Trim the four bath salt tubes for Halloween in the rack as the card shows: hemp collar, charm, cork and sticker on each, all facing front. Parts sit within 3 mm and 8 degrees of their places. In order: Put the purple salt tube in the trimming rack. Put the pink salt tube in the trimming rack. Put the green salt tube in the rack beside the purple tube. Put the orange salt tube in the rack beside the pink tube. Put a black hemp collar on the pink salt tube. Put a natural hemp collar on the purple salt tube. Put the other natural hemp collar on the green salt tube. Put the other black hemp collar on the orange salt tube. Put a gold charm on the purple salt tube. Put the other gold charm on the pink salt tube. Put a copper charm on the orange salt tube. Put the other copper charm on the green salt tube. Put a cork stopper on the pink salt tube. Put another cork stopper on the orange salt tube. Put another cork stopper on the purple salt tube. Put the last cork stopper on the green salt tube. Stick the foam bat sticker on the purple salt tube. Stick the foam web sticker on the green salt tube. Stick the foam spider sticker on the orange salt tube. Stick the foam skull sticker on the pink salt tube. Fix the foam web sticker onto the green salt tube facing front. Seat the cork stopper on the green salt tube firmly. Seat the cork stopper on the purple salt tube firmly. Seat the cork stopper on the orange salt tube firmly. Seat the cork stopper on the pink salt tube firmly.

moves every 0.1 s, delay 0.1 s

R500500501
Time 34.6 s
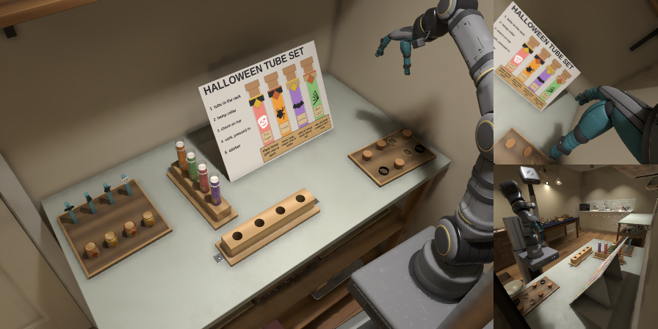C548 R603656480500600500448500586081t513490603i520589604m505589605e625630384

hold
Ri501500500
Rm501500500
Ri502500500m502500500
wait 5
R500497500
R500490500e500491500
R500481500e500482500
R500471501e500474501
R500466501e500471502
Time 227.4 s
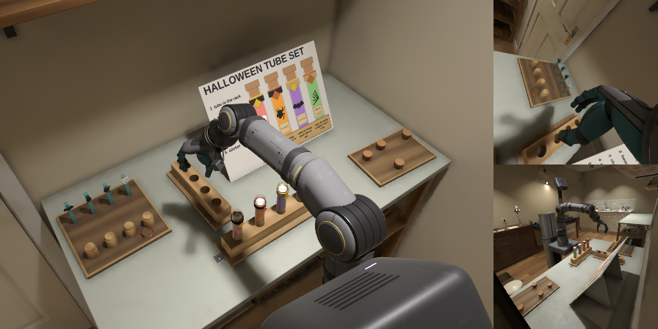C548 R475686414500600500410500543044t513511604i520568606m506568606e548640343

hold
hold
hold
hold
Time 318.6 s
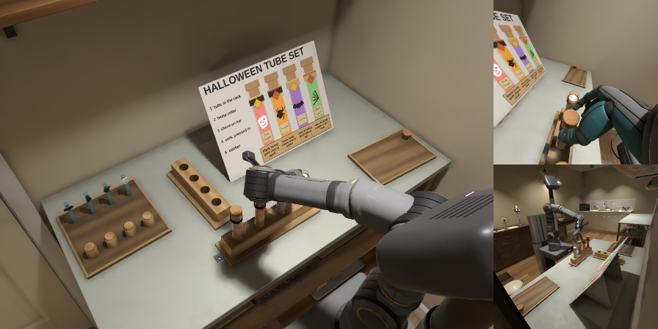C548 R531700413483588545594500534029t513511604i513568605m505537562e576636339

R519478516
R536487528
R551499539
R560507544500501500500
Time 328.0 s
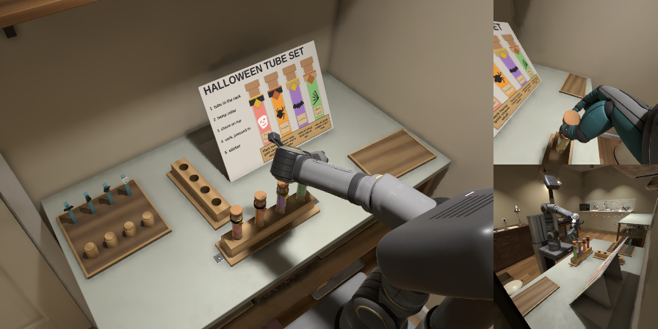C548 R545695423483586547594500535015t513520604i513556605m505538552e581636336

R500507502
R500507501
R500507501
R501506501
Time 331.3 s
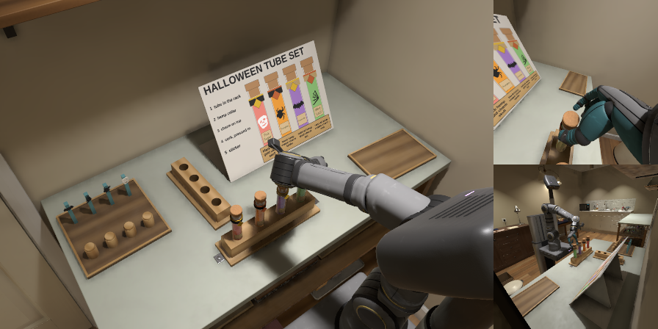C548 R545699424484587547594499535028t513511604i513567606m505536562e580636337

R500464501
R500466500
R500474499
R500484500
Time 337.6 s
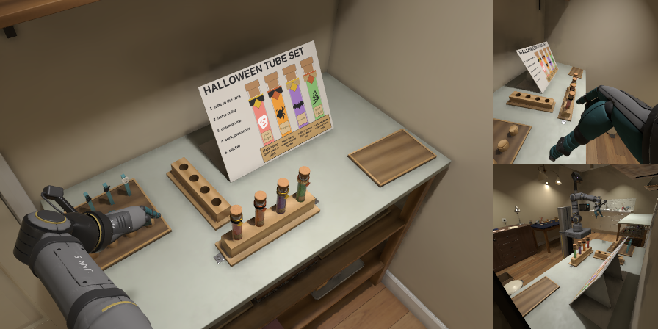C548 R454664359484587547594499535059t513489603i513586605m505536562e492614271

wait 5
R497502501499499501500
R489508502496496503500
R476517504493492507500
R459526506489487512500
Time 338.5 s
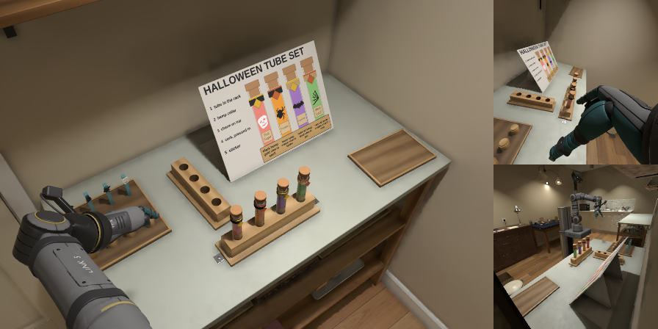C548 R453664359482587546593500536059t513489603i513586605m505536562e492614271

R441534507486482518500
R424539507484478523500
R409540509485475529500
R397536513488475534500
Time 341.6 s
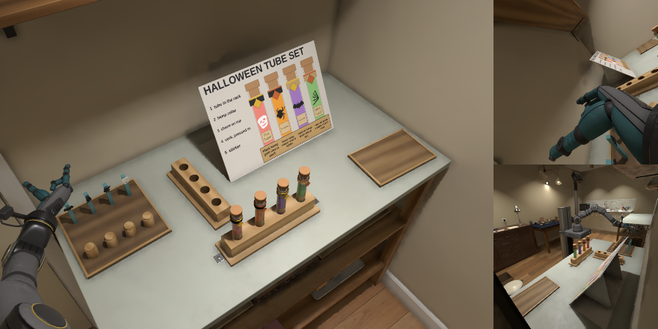C548 R391687408444503583583500556059t513489603i513586605m505536562e434648299

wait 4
R502513499t500508501i500496500
R504527499t500511498i500491494
R506546498500501500500t500514493i500489491
R508557498t500513488i500492489
R507565498t500511488i500492489
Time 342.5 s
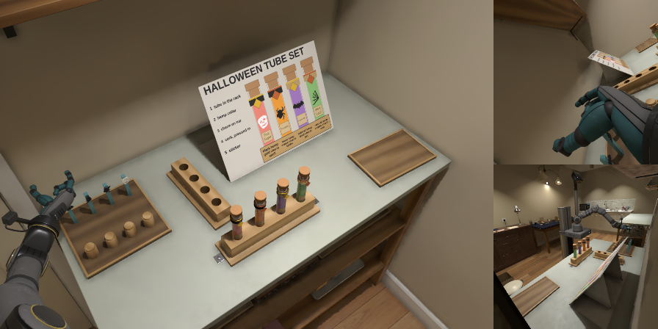C548 R392693407444503583583500556043t513500602i513575603m505536562e433650300

R506567500t500507495i500496497e488545509
R504559503t500503500i501497499m500500499
R501548505t500498500i500501498m500501500
R500531504t500502498i500498497m500501500
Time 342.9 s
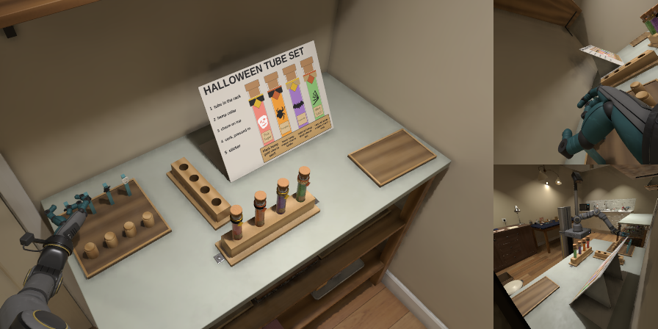C548 R393712407445503583583500555029t513511593i513569594m505536562e429663303

Rm500500501
Ri500497499
Rt500503499i500497500
Rt500504499i500497499m500500499
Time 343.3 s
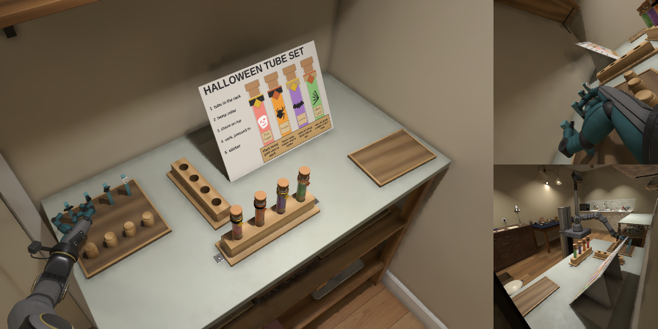C548 R393720408445503583583500555028t513512591i513567591m505537563e428669305

Rt500502500i500499500
R500500501t500502499i500497499
R497503504t500499500i500499500
R493507508t501503499i501495499m500500499
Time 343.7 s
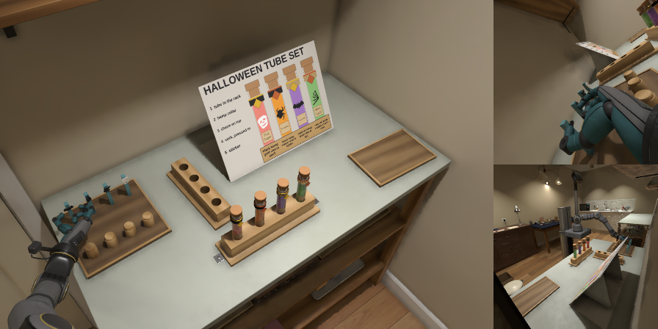C548 R393720408445503583583500556023t513515590i513564591m505537562e428670305

R491510511t501499501i500501501m500500501
R491511511m500500501
R494508509t500498501
hold
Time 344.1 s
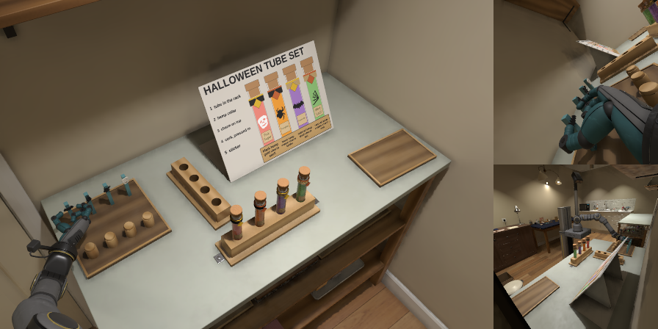C548 R391722411445503583583500555022t514515591i514563591m505537562e429674307

hold
hold
hold
Rt500503500i500497500
Rt500505500i500495500
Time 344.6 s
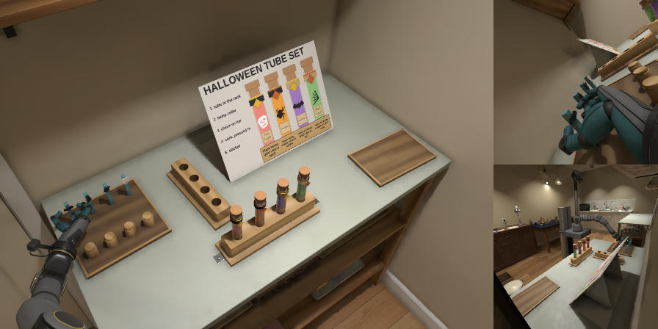C548 R390724412445503583583500556023t514514591i514564592m505537563e430676309

hold
Ri500495500
Rt501502499i501495500
Rt501502499i501495500
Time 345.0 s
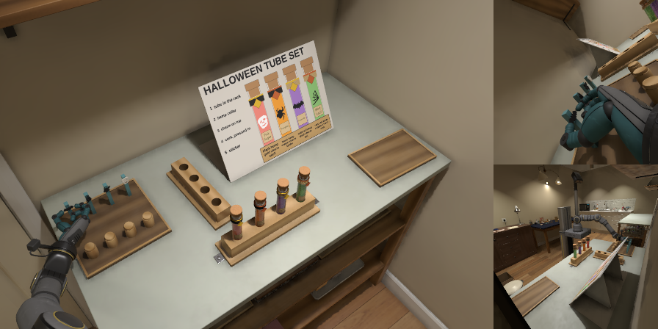C548 R390724412445503583583500556016t514519591i514558592m505537563e430676309

Rt501502500i501495500
Rt500503500i500499500
Rt499500500
R500499500t499501499i500498499m500500498
R501499500m500500497
R501499499i500496499
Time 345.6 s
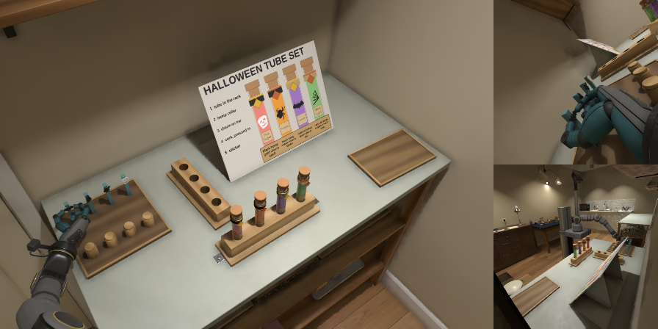C548 R390724412445503583583500556013t514521591i515556592m505537562e430676308

R502499499t500502500m500500497
R502499498
R503499498m500500498
R504499496
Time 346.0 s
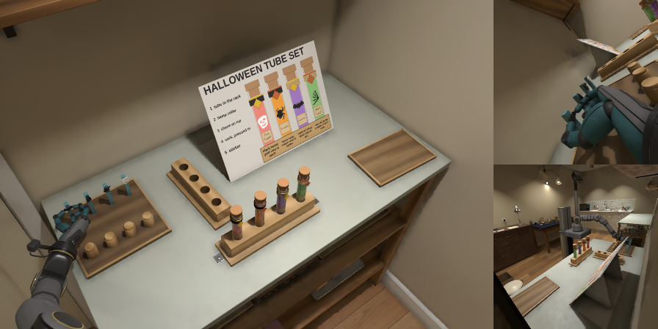C548 R390723411444503583583500556012t514521591i514555592m505537559e429676308

R504499496
hold
hold
hold
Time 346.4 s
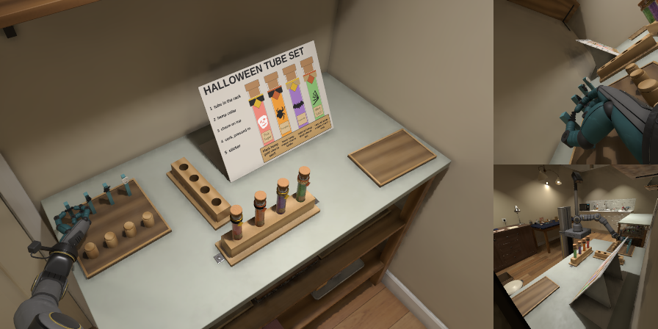C548 R391723410445503583583500556012t514522591i514555592m505537558e429674307

hold
R503498497
R505497494
R509495491500501500500
R513494488
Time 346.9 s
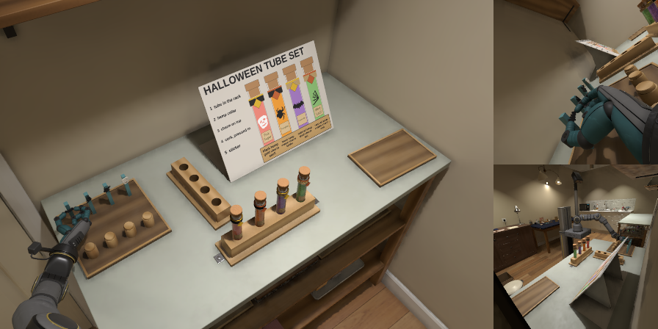C548 R391723409444503583583500556012t514522591i514555592m505537558e429673307

R519494485
R525494482
R531495480
R535495479e497479483
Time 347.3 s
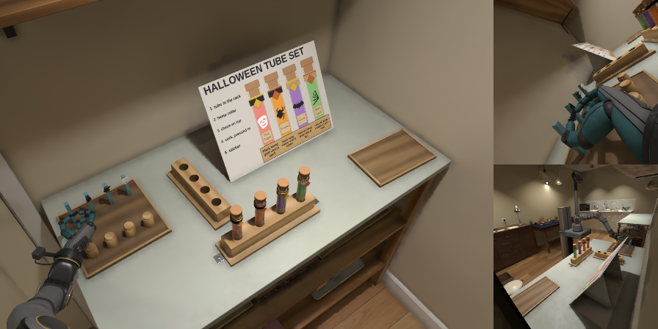C548 R397721404445504583584500555012t514522591i514555592m505537558e428668303

R536496479500501500500e498480483
R537495481e499482484
R538495483
R539495485
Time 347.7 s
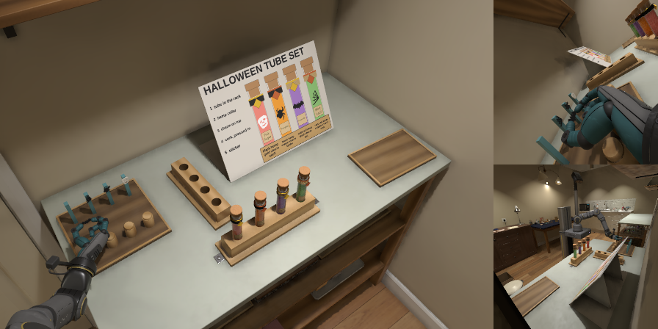C548 R408720398445504584584500555012t514522591i514555592m505537558e427662298

R539497486500501501500
R539498486
R539499487
R539499487501501500500
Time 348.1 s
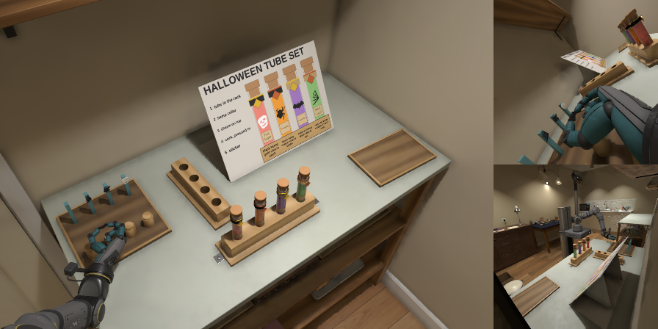C548 R418719394446503584584500554012t514522591i514555592m505537558e428657296

R539498489
R539497490
R538498491500501500500
R538498492e501497500
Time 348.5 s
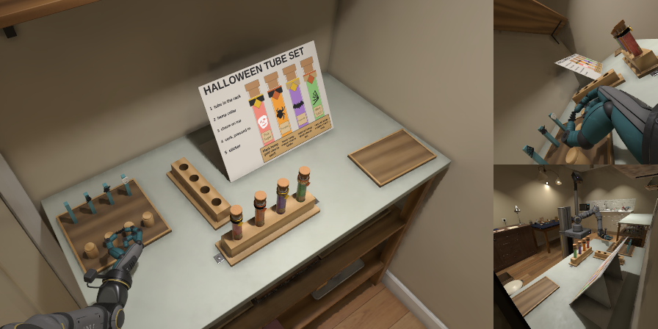C548 R431718390446503584584500554012t514522591i514555592m505537558e429655295

R538499492
R538499492500501500500
R538499492
R539499492500502500500
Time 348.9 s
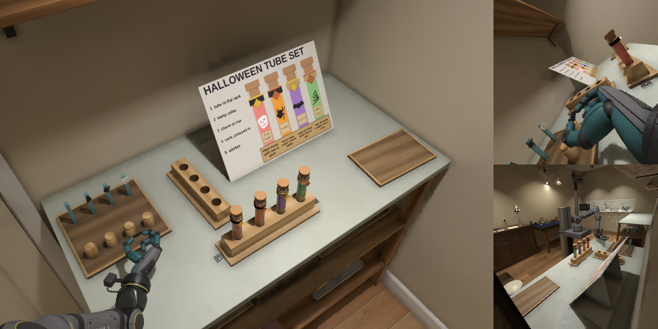C548 R442718388447503585585500553012t514522591i514555592m505537558e429654295

R540499492
R542499493
R542498493501501501500
R541497494
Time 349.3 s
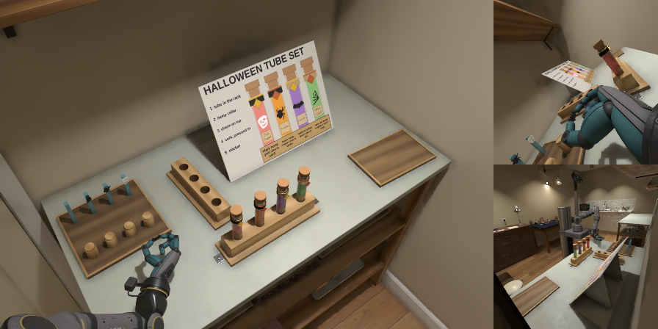C548 R454718385448503585585500552012t514522591i514555592m505537558e430654298

R539497495
R539498496e502510514
R539499496500501500500
R540499496
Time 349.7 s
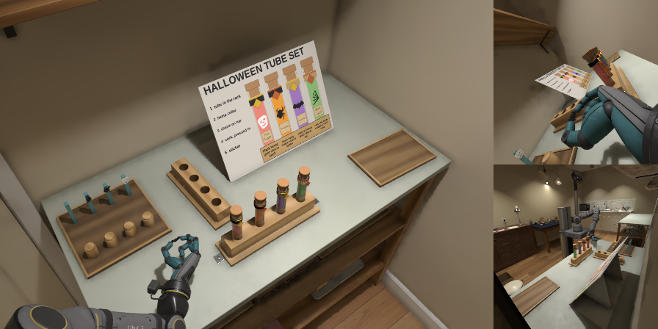C548 R466717384448501586586500552012t514522591i514555592m505537558e431656302

R541499497
R542499498
R543499499
R543500500500501500500
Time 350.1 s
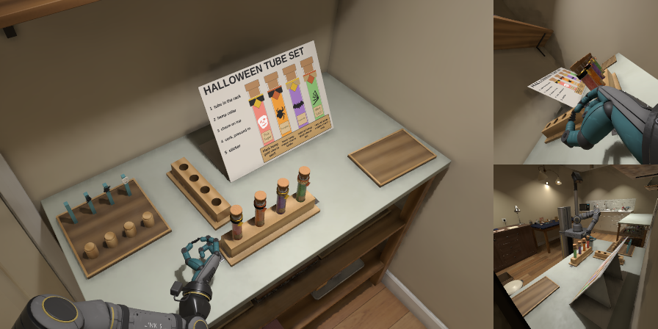C548 R479717383449501586586500551012t514522591i514555592m505537558e432660308

R542500501e512520524
R542500502e513520524
R542499503e516520525
R542498504500501500500e519519525
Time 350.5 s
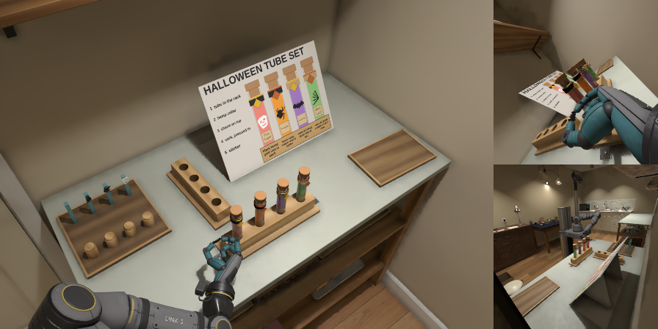C548 R491717383449501586586500551012t514522591i514555592m505537558e436665315

R543498504e522518526
R542498504e522519524
R542499506500501500500e525518524
R540499508e525517522
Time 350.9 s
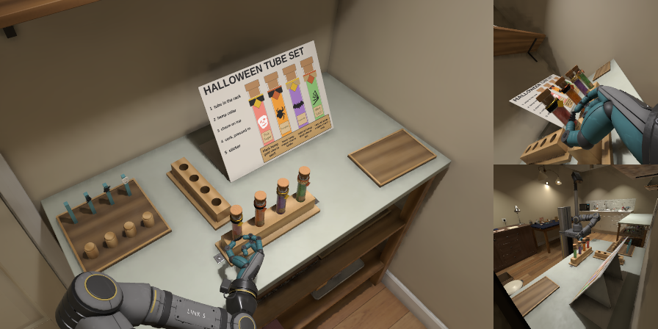C548 R504716384450501586586500550012t514522591i514555592m505537558e442671323

R540500510e525516521
R539500511500501500500e528514520
R540501512e529516519
R539501513e528513517
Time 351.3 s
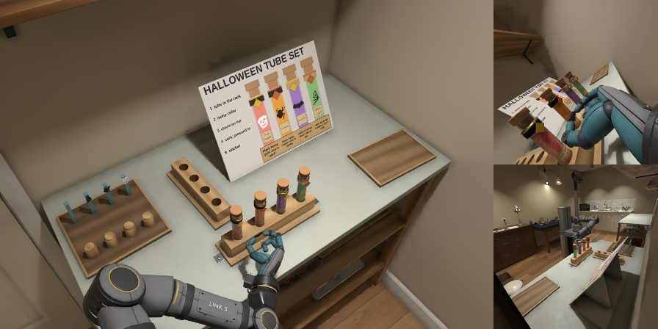C548 R516716387450501587587500550012t514522591i514555592m505537558e450676330

R538501515500501501500e529515515
R535502517
R533502521
R530501525500501500500
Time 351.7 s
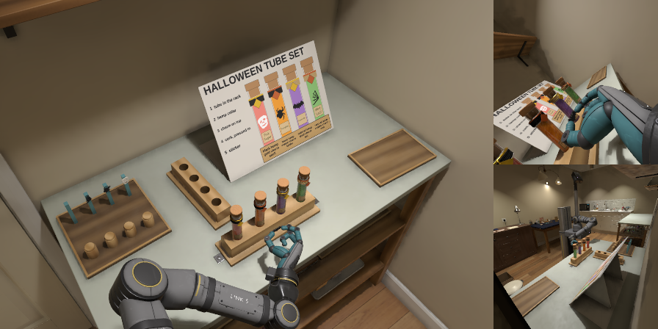C548 R526717391451500587587500549012t514522591i514555592m505537558e458680335

R526501530
R520501533
R511501532500501500500e511505503
R503502528e504504501
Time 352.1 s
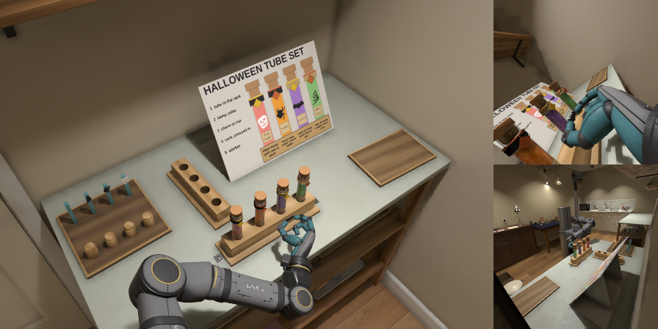C548 R535717401451500587587500549012t514522591i514555592m505537558e466682338

R499502519e500501500
R498501511
hold
hold
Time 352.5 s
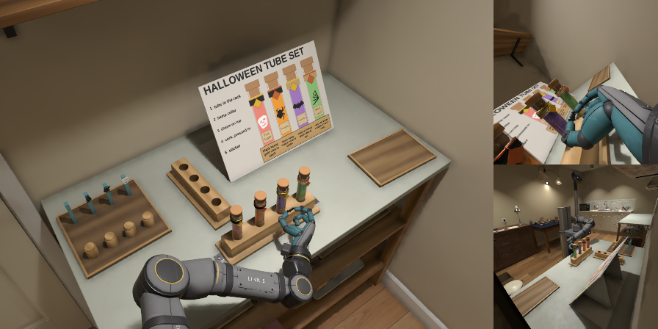C548 R535718406452500587587500548012t514522591i514555592m505537558e468683338

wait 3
R499500500
hold
hold
R499500501
R497501503
R496501506
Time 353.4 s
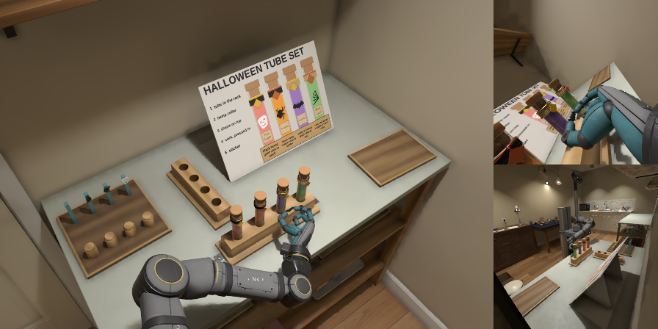C548 R535718407452500588588500548012t514522591i514555592m505537558e468683338

R495502507500499500500
R496501508
R496501507
R496501507500499500500
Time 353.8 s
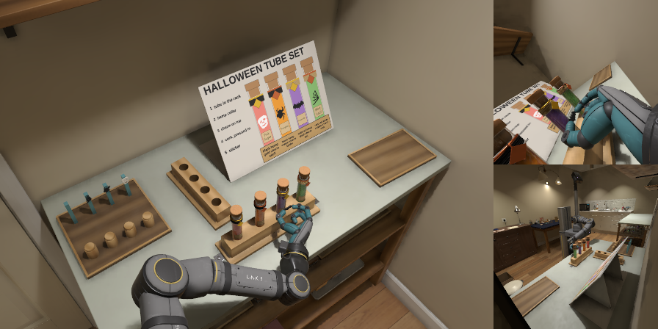C548 R534718408451500587587500549012t514522591i514555592m505537558e467683338

R495501506
R495501506
R496501506
R496500506
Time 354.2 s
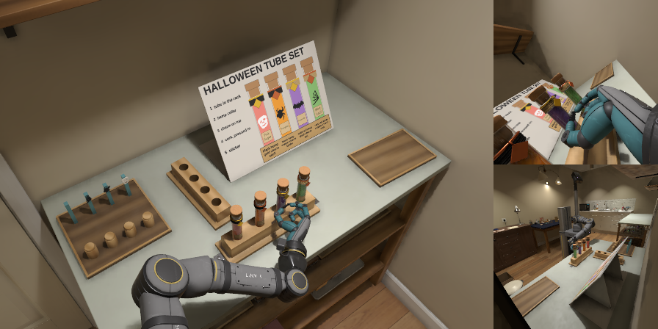C548 R532719410450500587587500550012t514522591i514555592m505537558e467683338

R496499506
R496499505
R496499505
R497499506
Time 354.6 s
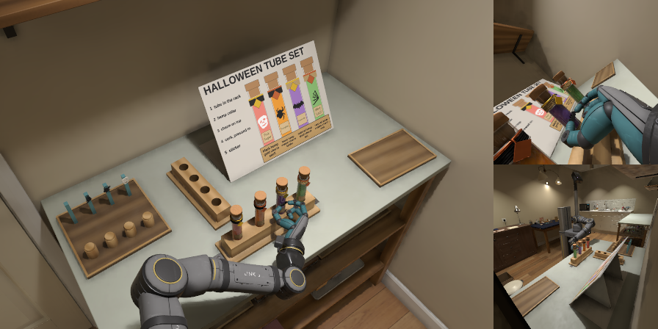C548 R531719412450500587587500550012t514522591i514555592m505537558e467682338

R500500500
hold
hold
hold
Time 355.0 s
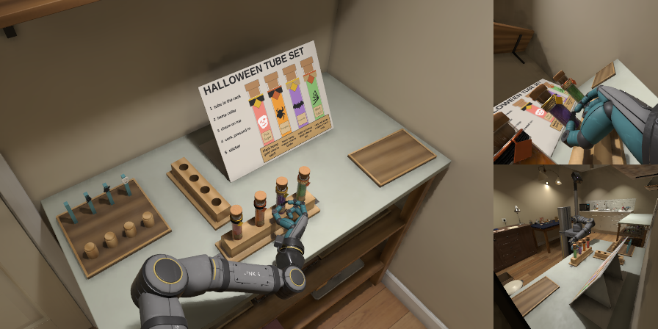C548 R531719412450500587587500550012t514522591i514555592m505537558e467682338

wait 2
R500499501
R499499502
R498499503
hold
R497499504
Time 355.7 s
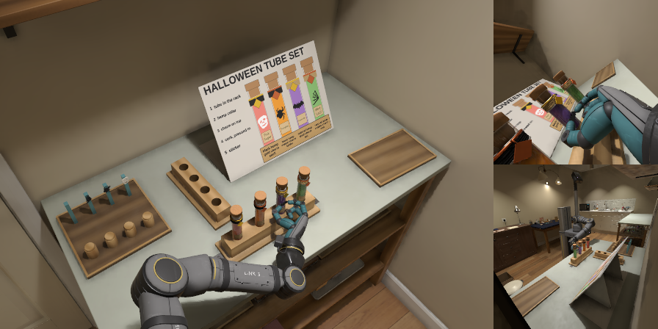C548 R531719412450500587587500550011t514522591i514555592m505537558e467682338

R498499503
hold
hold
hold
R498499503
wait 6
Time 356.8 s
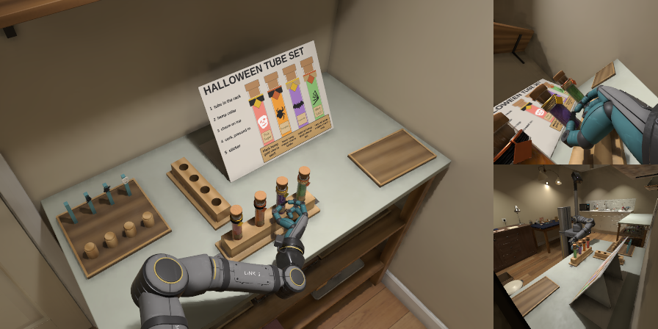C548 R531719412451500587587500549011t514522590i514555592m505537558e467682338

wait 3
R498500502
hold
R499500501
hold
R499499501
hold
R499499500
hold
hold
Rt501501499
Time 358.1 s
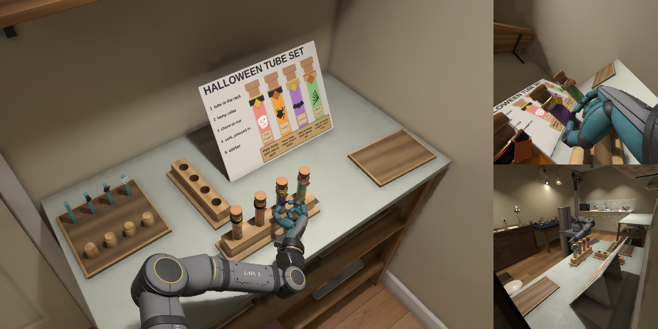C548 R531719412450500587587500550011t514522591i514555592m505537558e467682338

Rt500500499i500498499
Rt500499500i500501500
hold
Rt500498500i500502500
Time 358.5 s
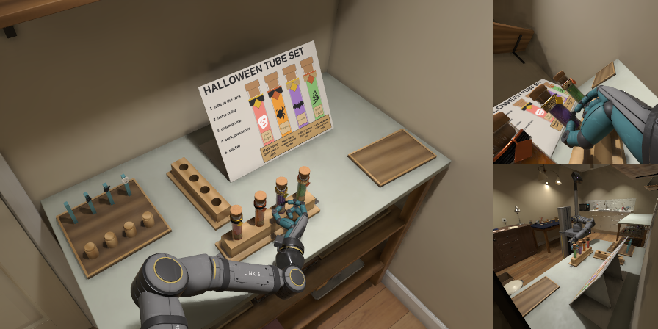C548 R531718412450500587587500550012t514522590i514555592m505537558e467682338

R500500501t500497500i500503500
Rt499496500i499504500
Rt499494500i499507499m500500502
R500500500t499496500m500500503
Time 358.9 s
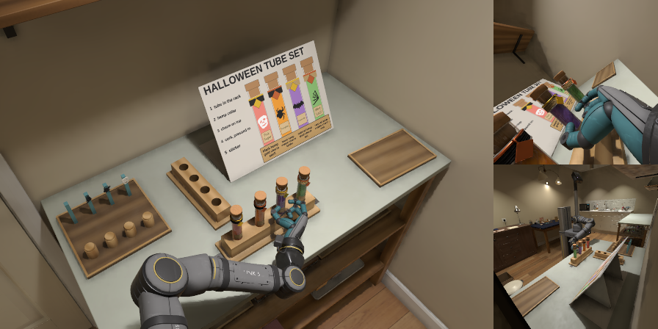C548 R531718412450500587587500550016t514519590i514558592m505537558e467682338

Rt500498500m500500504
hold
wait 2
R500499499
R501499498
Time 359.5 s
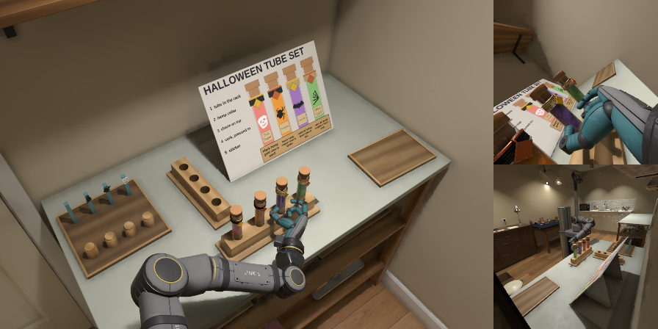C548 R531718412450500587587500550023t513515590i513564591m505537562e467682338

R502498497
R504498495
R505498494
R505498492
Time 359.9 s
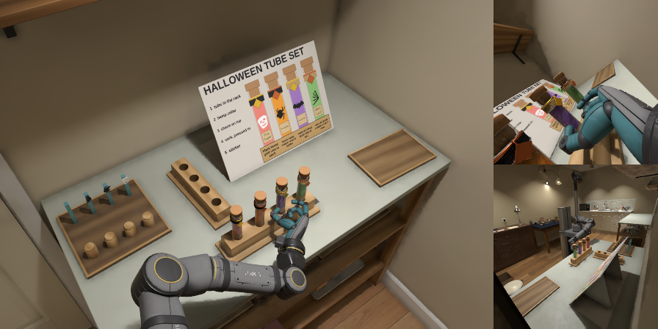C548 R532718411450500587587500550023t513515590i513564591m505537562e467682338

R505498492
R505498493
R504498495
hold
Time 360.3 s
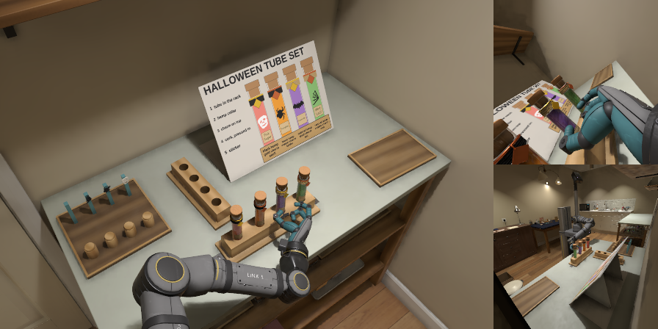C548 R534718409450500587587500550023t513515590i513564591m505537562e468681338

hold
hold
hold
R502502497497498498500
R504506495494495496500
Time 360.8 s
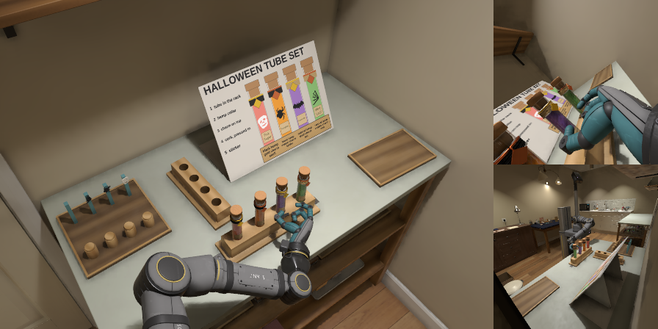C548 R534717408450500587587500550023t513515590i513564591m505537562e468681338

R506510493491493494500
R507513493489492493500e508515501
R506515495489493493500e508513501
R504515497490495493500e504511500
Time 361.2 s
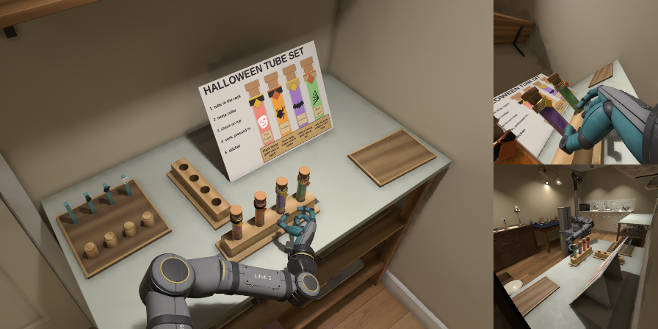C548 R535720407446509584584500554023t513515590i513564591m505537562e470683339

R503515499491498494500e503508500
R502514500492499494500e499507499
R501510500494500496500
hold
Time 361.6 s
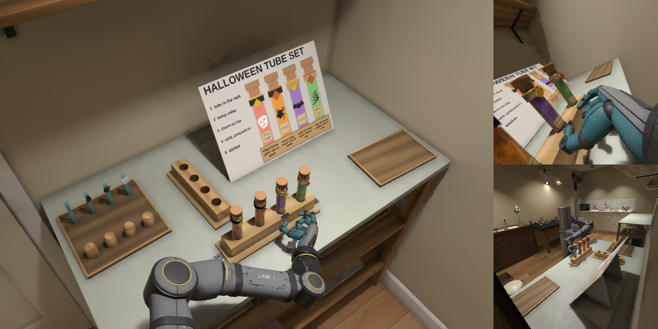C548 R537725406444522580582500558023t513515590i513564591m505537562e472686339

hold
hold
hold
Rm500499500
hold
Rm500499501
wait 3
Rm500500501
